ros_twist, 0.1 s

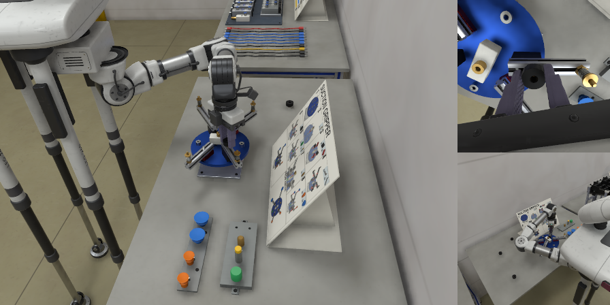R 604 -191 150, 0 0 -100, 63 -78 0, 27. Base. Camera 661 -1060 820, -5 77 -63, 100 2 -5

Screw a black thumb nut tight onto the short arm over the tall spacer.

twist: {linear: {x: 0.000, y: 0.000, z: 0.000}, angular: {x: 0.01, y: 0.03, z: -0.59}}
gripper: {position: 0.021}
cmd_vel: {linear: {x: 0.000, y: 0.000}, angular: {z: 0.00}}
